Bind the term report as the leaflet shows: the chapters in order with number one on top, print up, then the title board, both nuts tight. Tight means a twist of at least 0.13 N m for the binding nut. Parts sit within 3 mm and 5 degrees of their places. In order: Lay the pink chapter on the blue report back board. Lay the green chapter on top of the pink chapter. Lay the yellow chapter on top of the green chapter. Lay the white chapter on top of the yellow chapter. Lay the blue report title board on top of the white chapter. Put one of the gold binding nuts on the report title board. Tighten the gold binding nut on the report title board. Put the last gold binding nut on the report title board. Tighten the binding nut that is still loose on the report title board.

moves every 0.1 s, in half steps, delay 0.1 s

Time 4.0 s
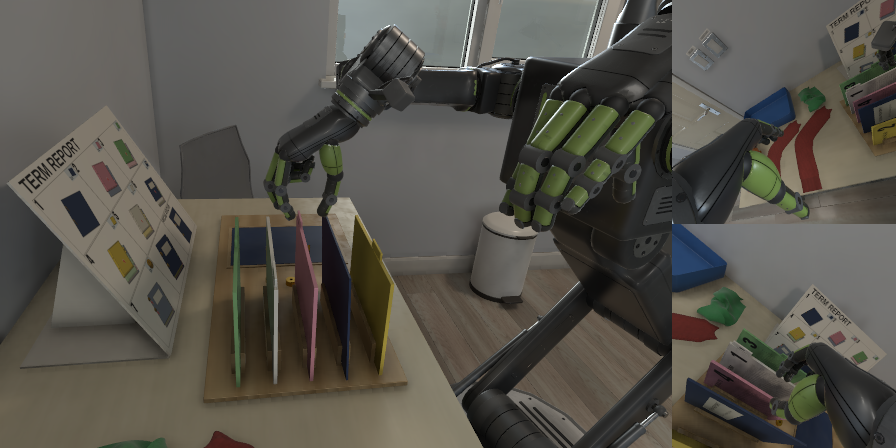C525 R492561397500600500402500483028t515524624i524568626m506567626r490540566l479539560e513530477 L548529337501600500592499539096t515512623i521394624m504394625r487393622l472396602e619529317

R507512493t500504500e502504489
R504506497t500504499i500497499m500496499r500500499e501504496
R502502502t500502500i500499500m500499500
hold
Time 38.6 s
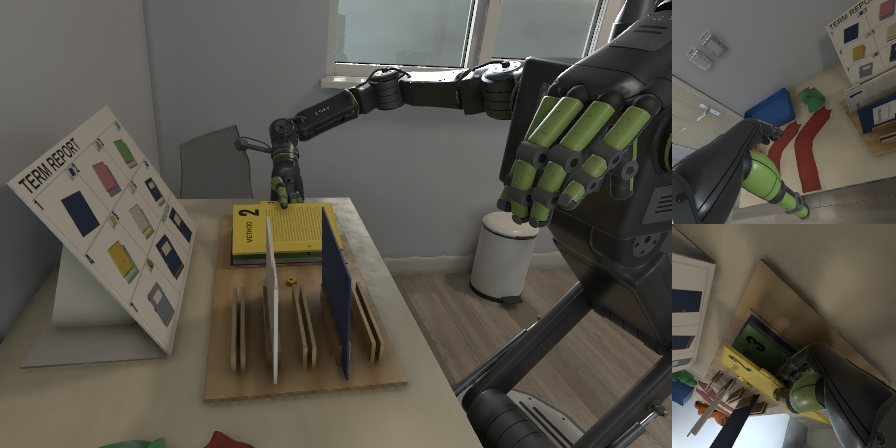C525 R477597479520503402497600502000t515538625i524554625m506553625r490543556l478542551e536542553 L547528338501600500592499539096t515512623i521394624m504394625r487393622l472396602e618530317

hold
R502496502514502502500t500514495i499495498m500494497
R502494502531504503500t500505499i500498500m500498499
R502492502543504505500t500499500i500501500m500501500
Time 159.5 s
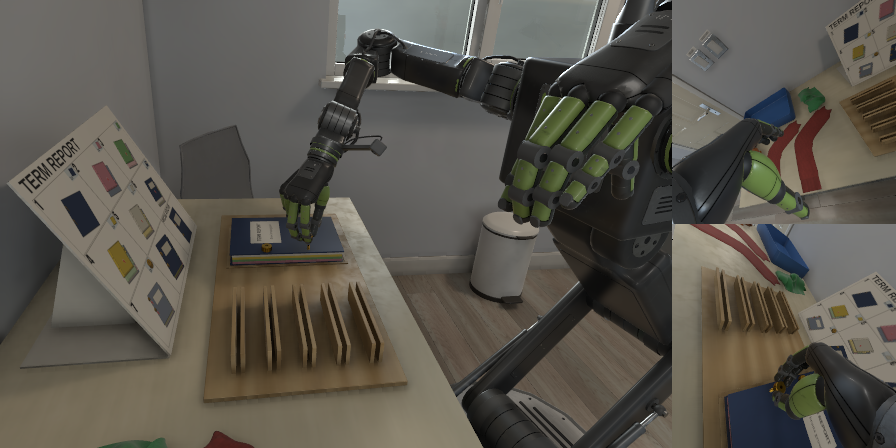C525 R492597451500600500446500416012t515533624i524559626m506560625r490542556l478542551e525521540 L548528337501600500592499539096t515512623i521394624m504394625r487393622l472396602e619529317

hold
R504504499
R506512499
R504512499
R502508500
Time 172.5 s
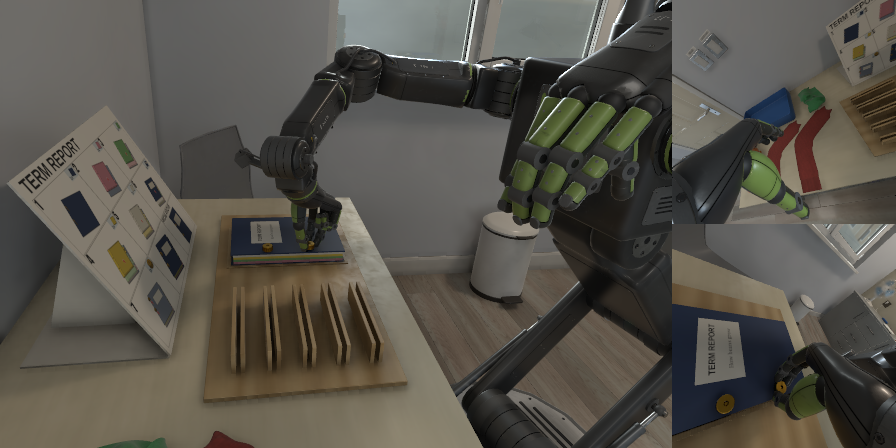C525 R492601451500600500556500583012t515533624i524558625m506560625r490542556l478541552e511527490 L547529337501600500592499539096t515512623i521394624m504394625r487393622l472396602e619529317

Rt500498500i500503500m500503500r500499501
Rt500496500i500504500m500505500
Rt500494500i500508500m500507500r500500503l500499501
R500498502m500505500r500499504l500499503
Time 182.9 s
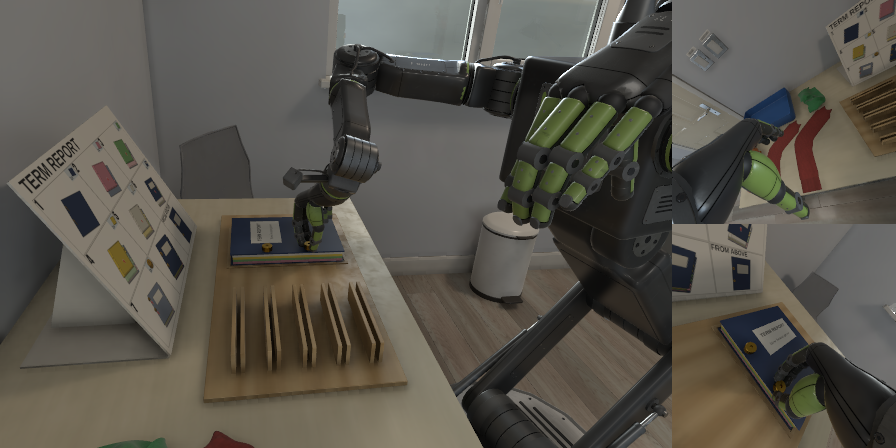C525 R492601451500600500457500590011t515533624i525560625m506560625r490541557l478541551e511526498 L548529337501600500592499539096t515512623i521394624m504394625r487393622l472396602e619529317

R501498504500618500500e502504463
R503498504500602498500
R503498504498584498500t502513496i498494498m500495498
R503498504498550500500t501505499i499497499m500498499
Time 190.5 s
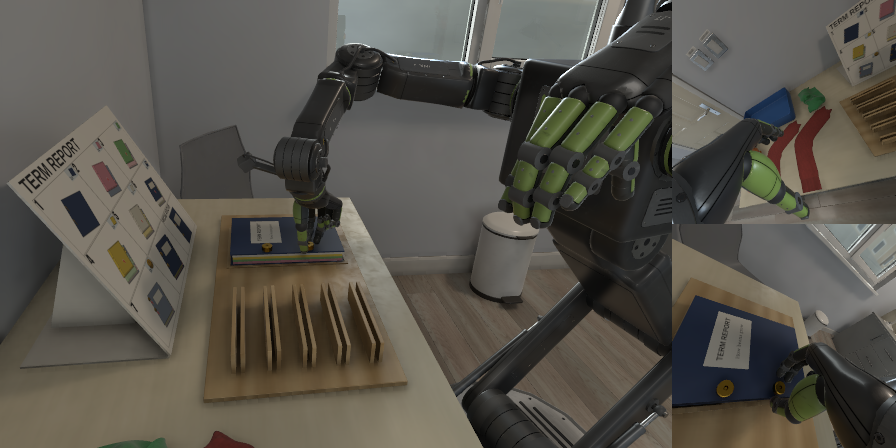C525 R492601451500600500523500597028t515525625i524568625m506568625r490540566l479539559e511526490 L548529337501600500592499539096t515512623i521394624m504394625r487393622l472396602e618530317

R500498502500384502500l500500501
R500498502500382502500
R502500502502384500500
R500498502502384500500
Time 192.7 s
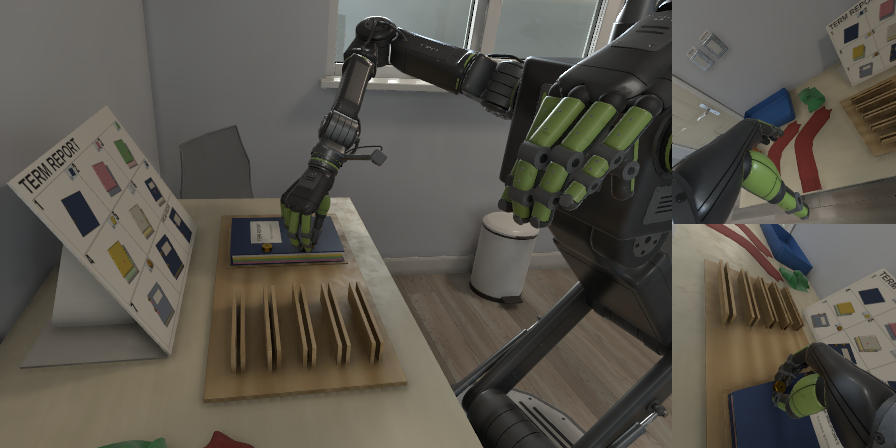C525 R492602451500600500447500415013t515533625i524560626m506561625r490540565l479539559e523515535 L548528337501600500592499539096t515512623i521394624m504394625r487393622l472396602e619529317

R502500500500534498500t501515495r500500497l501500497e500540514
R502500500500564498500r500500497e496570515
R502498502500590500500t503515495r500500497l500500498e487570492
R500498500498608500500r500500497l500500498 Le502496500
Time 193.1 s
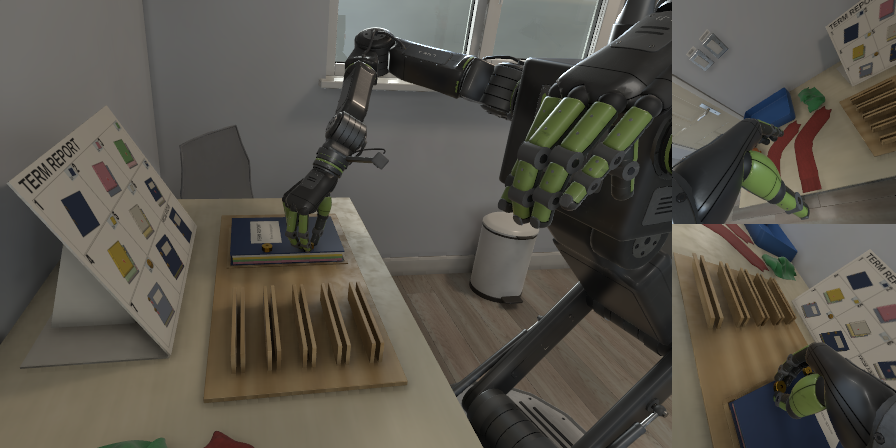C525 R493602451501600501428501431012t514534624i524559625m506561625r490540561l479539555e523522537 L548528337501600500592499539096t515512623i521394624m504394625r487393622l472396602e618529317

R500498500498614502500
R500498500500618502500t503514496r500501498l500501498
R500498500500620500500e463510389
R500498500500620500500
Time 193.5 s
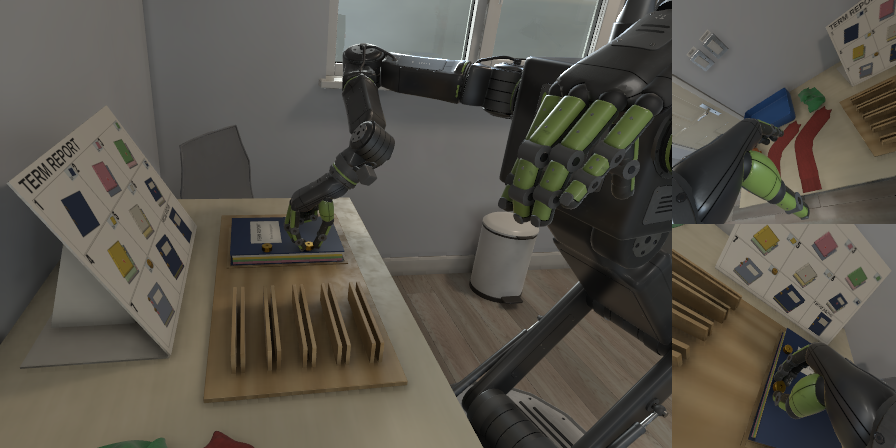C525 R492602451500600499400500506012t515533624i524560625m506561625r491540558l479540553e515529523 L548528337501600500592499539096t515512623i521394624m504394625r487393622l472396602e619529317

R500498502502618500500r499501499l500501499e479512402
R500500502502618498500e488480403 Le508490501
R500500502500618498500e495460412
R501498504500620500500t504515495r500501499l500501499e501466425 Le496510499
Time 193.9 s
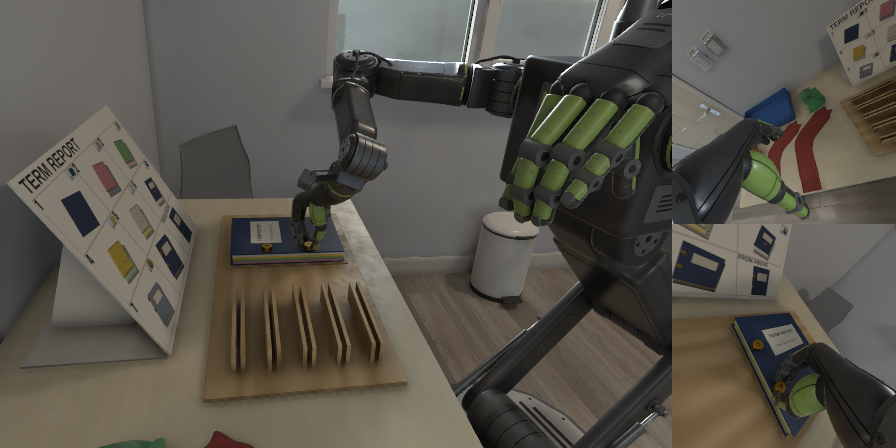C525 R492602451500600500441500581012t514533624i524559625m506560625r490541557l478541551e511528502 L547528337501600500592499539096t515512623i521394624m504394625r487393622l472396602e619528316

R501498504500620500500
R501498504500614498500e502502465
R501498504500600498500
R501496504498580500500t502512497i499495499m500496499r500501500
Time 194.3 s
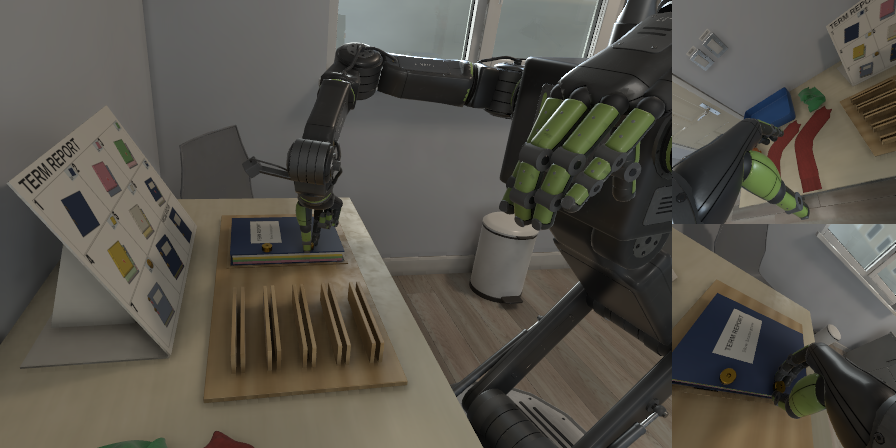C525 R492602451500600500525500597012t516533624i524559625m506560624r490542556l478542551e511525490 L548529337501600500592499539096t515512623i521394624m504394625r487393622l472396602e619529317

R503498504498546500500t501504499i500498499m500499499
Rt500499500i500501500m500501500r500499500
Rt500497500i500503500m500503500r500499500
Rt500496500i500505500m500505500
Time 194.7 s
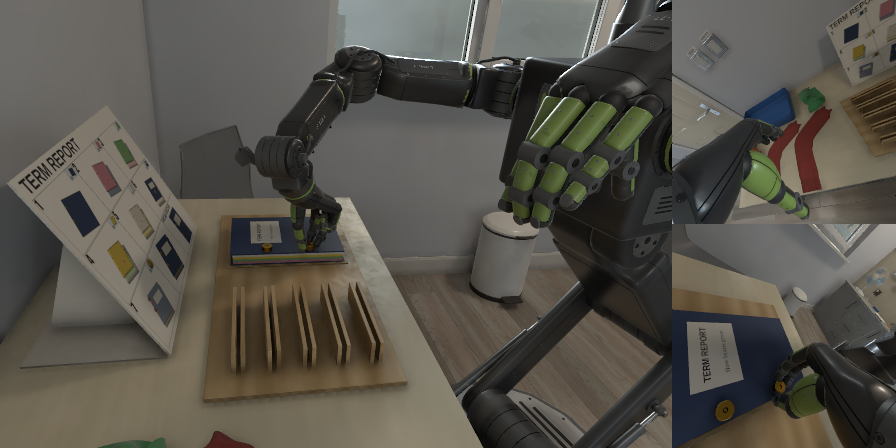C525 R492601451500600500559500581014t515532625i525560625m506561624r490542556l478542550e511527490 L548528337501600500592499539096t515512623i521394624m504394625r487393622l472396602e619529317

R500498502t500493499i500507500m500506500r500499504l501498502
R500498502500500500500t500495499l501498505
Rt500497500i499503500m500503501r500499507l500499504
Rl500499505
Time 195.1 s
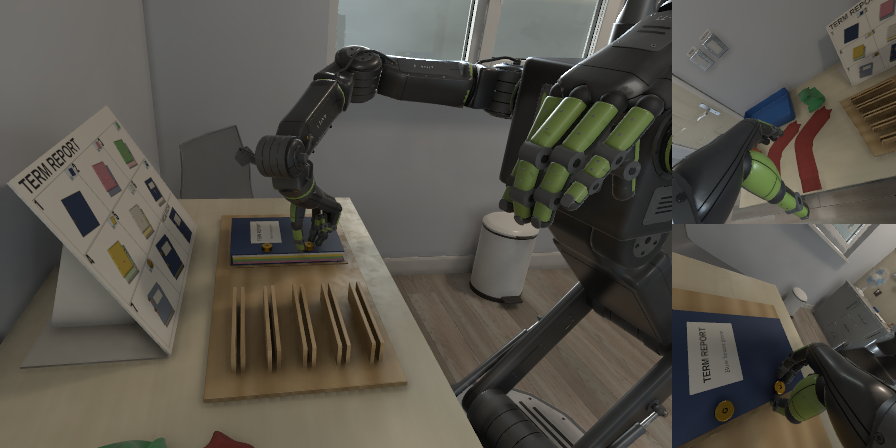C525 R492601451500600500559500581027t515525624i524567625m506567625r490541559l479540553e511527490 L548528337501600500592499539096t515512623i521394624m504394625r487393622l472396602e619529317

Rt500501500r500500504l500499504
Rt500501500l501499504
Rr500500502l500500502
Rl500500501
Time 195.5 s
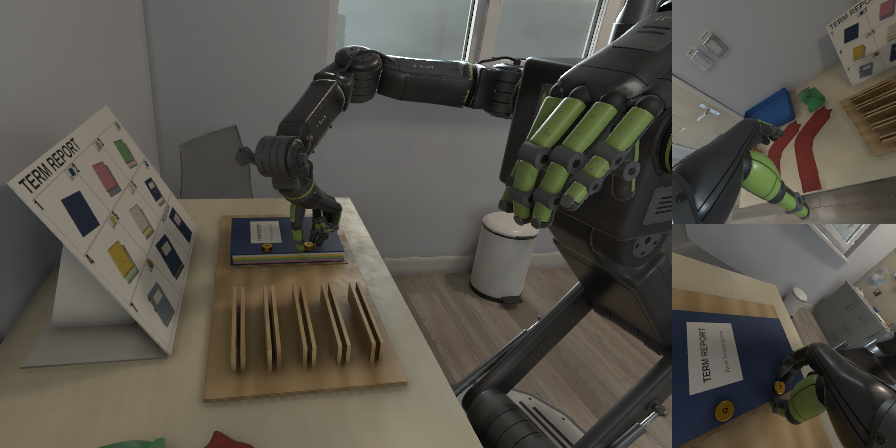C525 R492601451500600500559500581028t515525624i524568625m506568625r490540565l479539559e511527490 L548529337501600500592499539096t515512623i521394624m504394625r487393622l472396602e619529317

R500498502500496500500
R500496502500470500500
R500496502500438500500e503476491
R502496502500410500500
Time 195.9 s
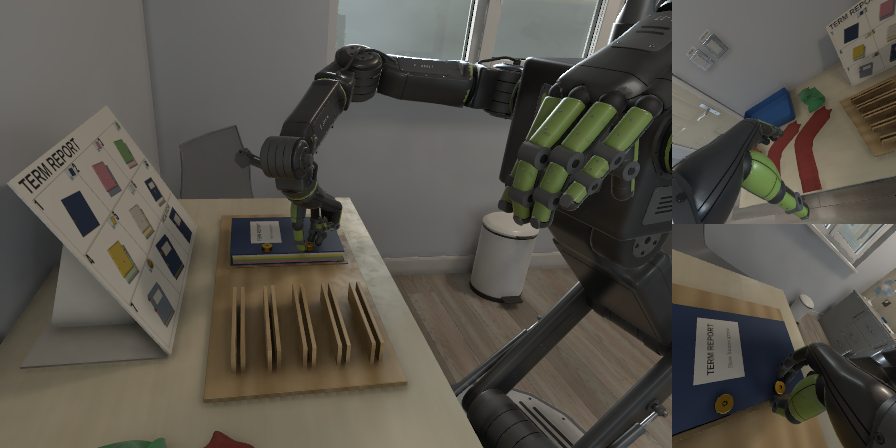C525 R492601451500600500546500589028t515525624i524568625m506568625r490540566l478539559e511526490 L548529337501600500592499539096t515512623i521394624m504394625r487393622l472396602e619529317

R502496502500392500500
R500498502500384502500
R500498502500384502500
R501498504502382500500
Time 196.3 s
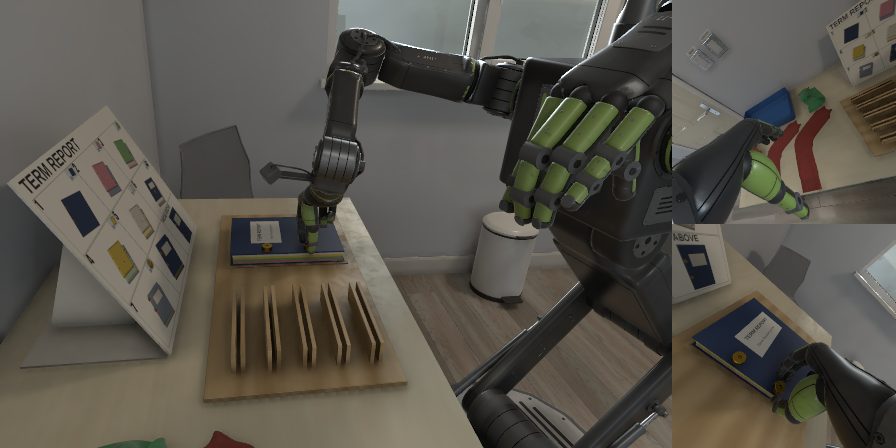C525 R492601451500600500467500594028t515525624i524568625m506568625r490540566l478539559e511519492 L548529337501600500592499539096t515512623i521394624m504394625r487393622l472396602e619529317

R500498502502382500500
R502498502500384500500e508492586
R502498502500384500500e513518611
R503500504500386502500e522528618
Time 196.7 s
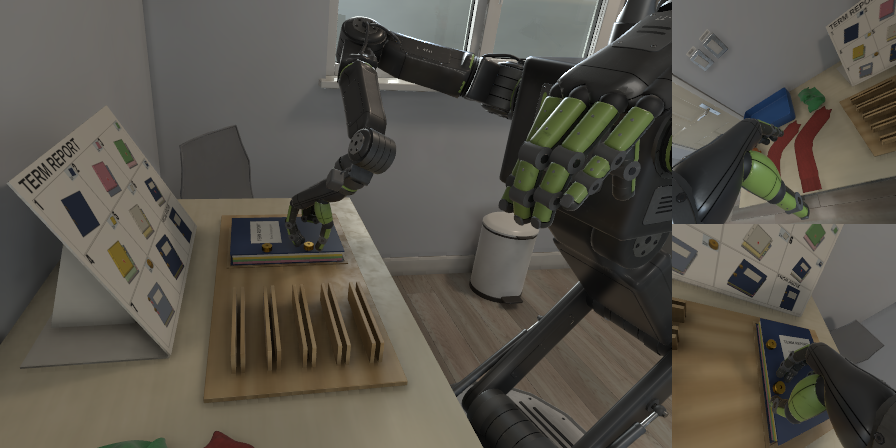C525 R492601451501600500406501534028t515525624i524568625m506568625r490540566l478539559e513515506 L548528337501600500592499539096t515512623i521394624m504394625r487393622l472396602e619529317

R501500504498388502500e533528614
R498498502498392500500
R499498504500396500500
R498498502500406500500e527494552
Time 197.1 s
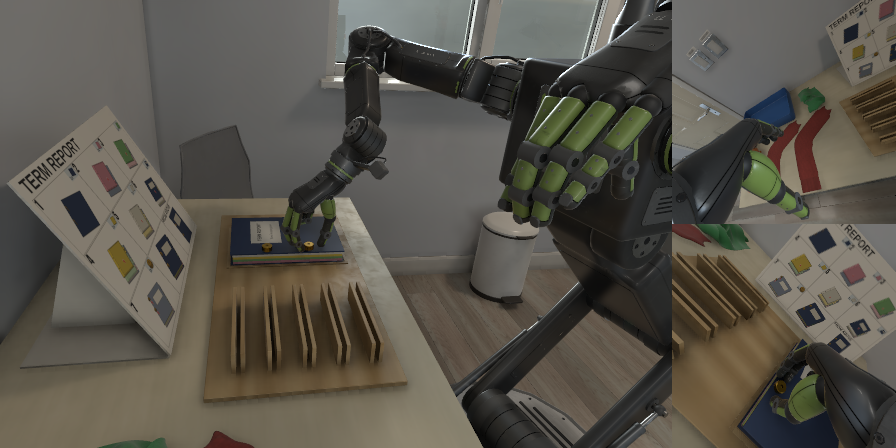C525 R493601451501600501411501453028t515525624i523568625m506568625r490540566l478539559e519519529 L548528338501600500592499539096t515512623i521394624m504394625r487393622l472396602e618530317

R498500502498420500500
R496498501498444500500t500505500i500496500m500495500
R496496501498476500500
Ri500496500m500494500
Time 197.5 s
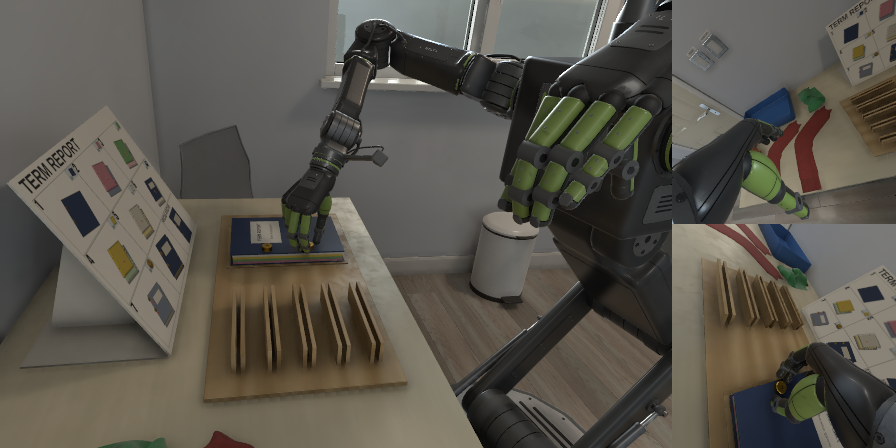C525 R493602451500600501447501415023t515528624i524566625m506566626r490540566l478539559e523516535 L548528337501600500592499539096t515512623i521394624m504394625r487393622l472396602e619529317

R498498502t500504500i500496500m500494500
Rt500504500i500496500m500494500
R500498502500500500500t499502500i500496500m500497500
R502500502500516500500t499499500i500496500m500500499e502524512
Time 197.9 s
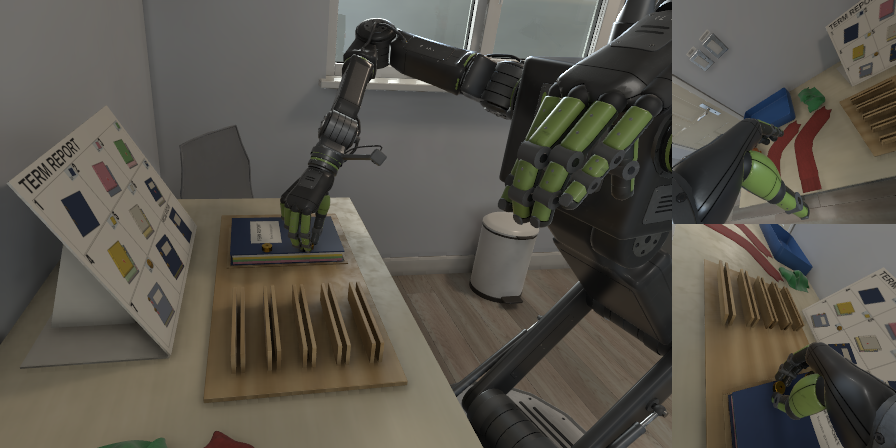C525 R492601451500600500447500415015t516531625i524561625m507560626r490540566l478539559e523515535 L548528337501600500592499539096t515512623i521394624m504394625r487393622l472396602e619529317

R504502501500546500500t499502500i500499500m500497499e501556518
R502500502500576500500t501508498i500499499m500495498e493572505
R500500502500598500500t503513496i499497498m499491497r500500497l501500498
R500500502498612500500t503516495i499494498m499489496
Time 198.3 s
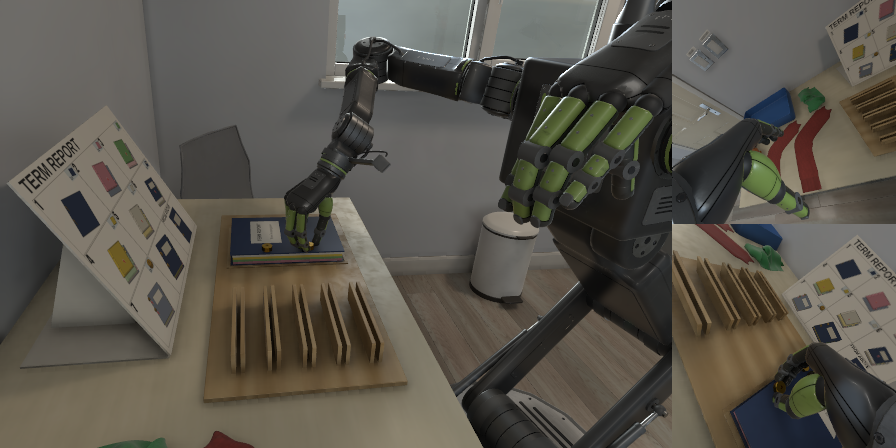C525 R492602451500600501417501444014t515532625i524560625m507561626r490540566l478539559e522525537 L548528337501600500592499539096t515512623i521394624m504394625r487393622l472396602e618529317

R500500500498616500500t502514496r500500497l501501497
R500498500500618500500i499493498r500500497e458506397
R502498500500618500500i499494498m500492496l500500498
R502500500500618500500t500515495r500500497l500500498
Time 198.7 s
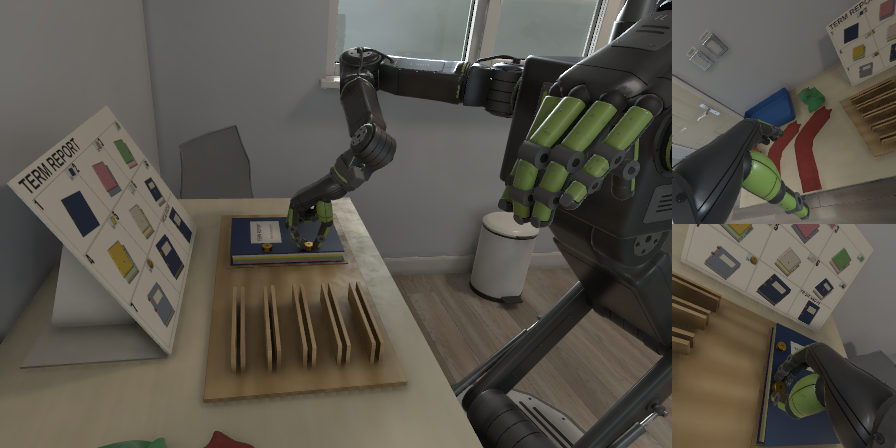C525 R492601451500600499403500526012t516532625i524559625m506559626r490540562l479540556e515530521 L548528337501600500592499539096t515512623i521394624m504394625r487393622l472396602e619529317

R502500500502620498500
R502500500502620498500m499493497r500500497l500501498
R502498502502620500500e498424401 Le500500498
R502498502500620500500t502515495m499492497r500501498l500501498e501404409
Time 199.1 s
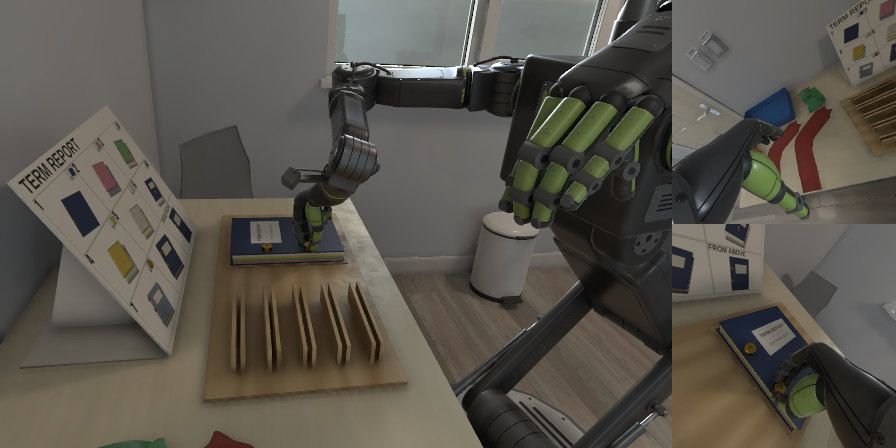C525 R492602451500600500458500591011t515533624i524559625m506559625r491540559l479540554e511536502 L548529337501600500592499539096t515512623i521394624m504394625r487393622l472396602e619529317

R500496502498624500500
R500498502498614498500e500514474
R501498504498594498500t501514496r499501499l500501499
R500498502500566500500t501508498i499497499m500495498r500501499
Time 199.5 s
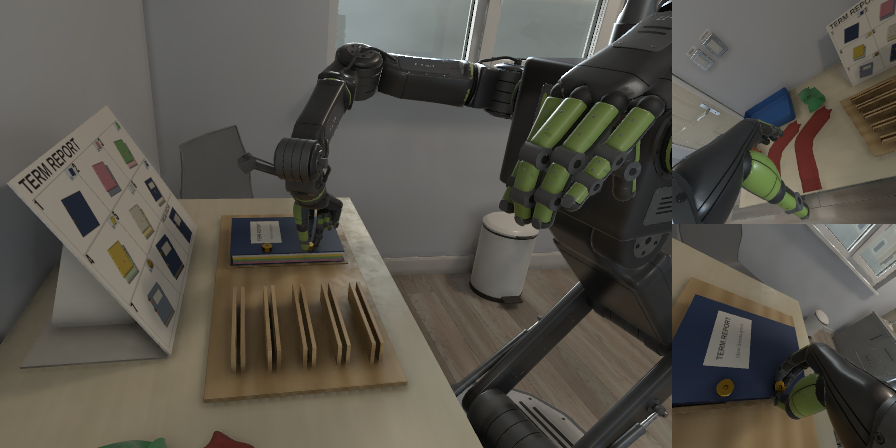C525 R492601451500600500540500591012t516533624i524560625m506559626r491541557l479541552e511526490 L548528337501600500592499539096t515512623i521394624m504394625r487393622l472396602e619529317

R502498502500532500500t500501500i500499500m500499500r500499500l500500501
Rt500499500i500502500m500502500r500499501l500499501
Rt500497500i500504500m500504500
Rt500494500i500508500m500509500r500500502l500499501
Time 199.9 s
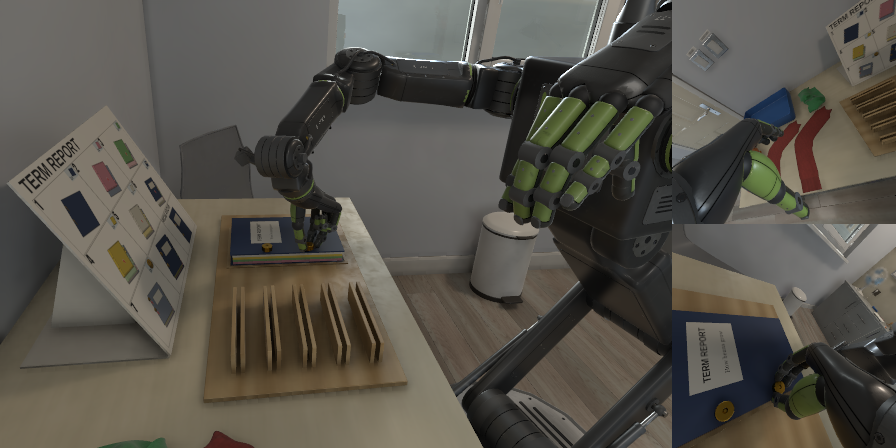C525 R492601451500600500559500580015t516531625i524561625m506561626r490541557l478541552e511528490 L548528337501600500592499539096t515512623i521394624m504394625r487393622l472396602e619529317

Rt500493499i500508500r500500504l500500503
Rt500496499i500504500l500500503
Rt500499500m501502499l500500503
Rr500500502
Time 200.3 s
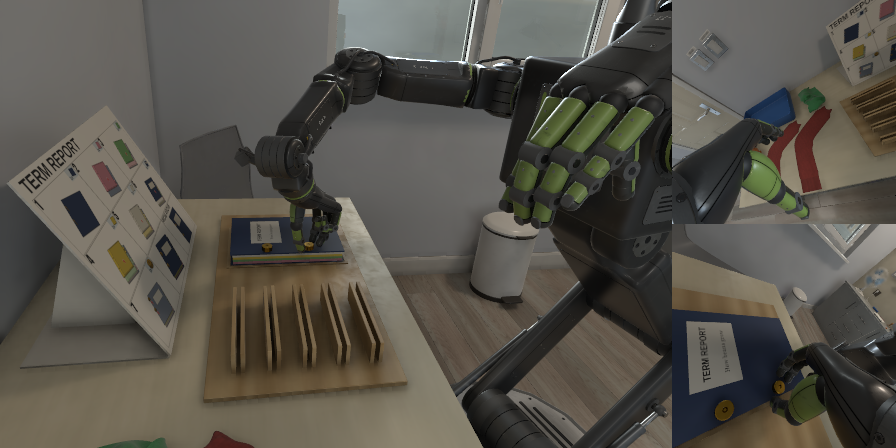C525 R492601451500600500559500581029t515525624i524568625m506569626r490541561l478541556e511528490 L548529337501600500592499539096t515512623i521394624m504394625r487393622l472396602e619529317

Rr500500502l500500502
Rr500500502
Rr500500502
Rr500500503l501499502
R500498502500486500500
R501496504500456500500
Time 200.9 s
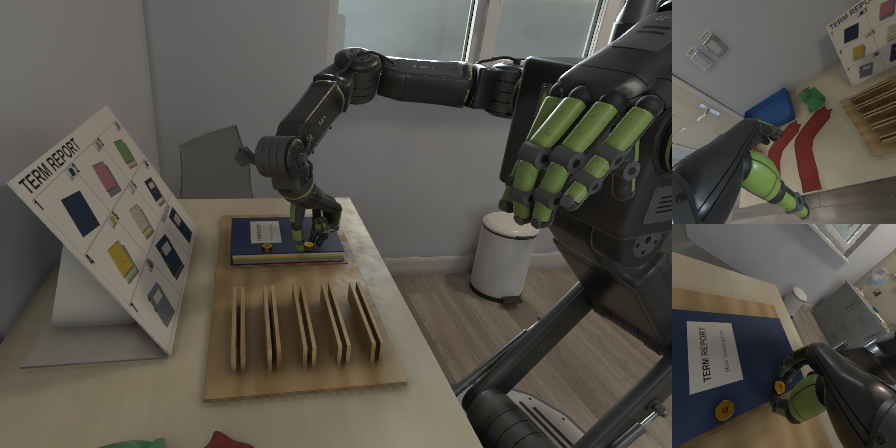C525 R492601451500600500558500581028t515525624i524568625m507569625r490540565l478540559e511528490 L548529337501600500592499539096t515512623i521394624m504394625r487393622l472396602e619529317

R502494502500426500500
R500496502500402502500
R500498502500388502500
R500498502502384500500e504460524
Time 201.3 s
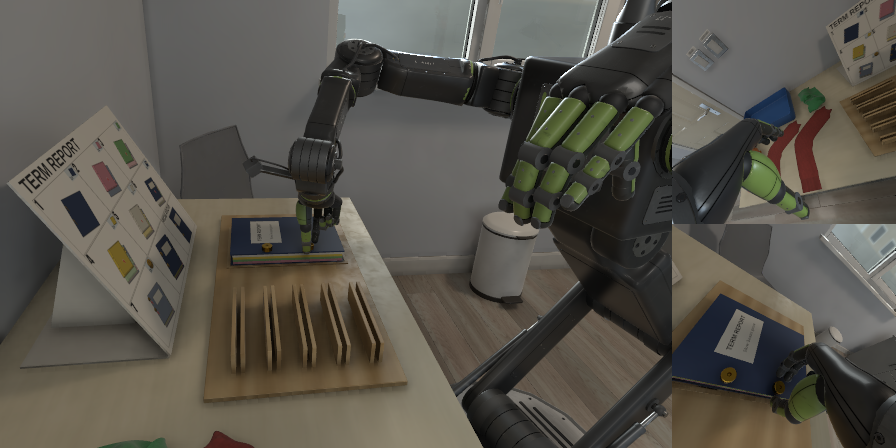C525 R492601451500600500501500600028t515525624i524568625m507569625r490540566l479539559e511524491 L548529337501600500592499539096t515512623i521394624m504394625r487393622l472396602e619529317

R503498504502384500500
R502498502500382500500
R500498502500384500500
R500498502500384502500e511494589
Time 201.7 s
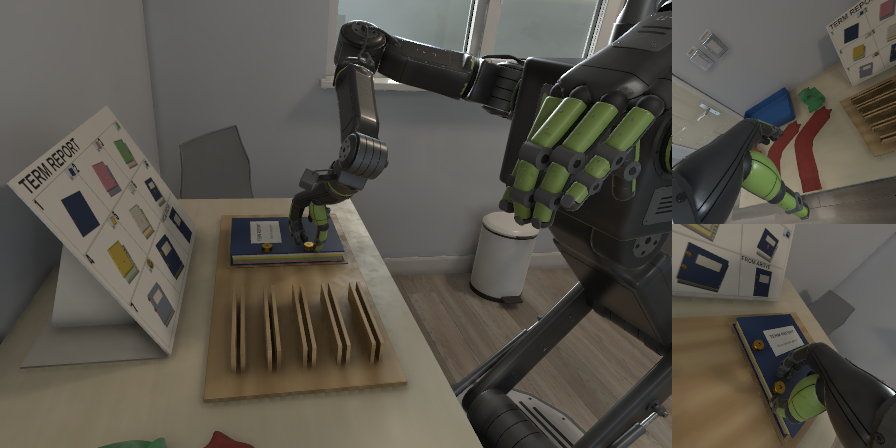C525 R492601451500600500424500564028t515525624i524568625m507569625r490540566l479539559e512516499 L548528337501600500592499539096t515512623i521394624m504394625r487393622l472396602e619529317

R502498502500382500500e517520615
R503498504500384500500
R501498504500386502500
R498498502498388502500
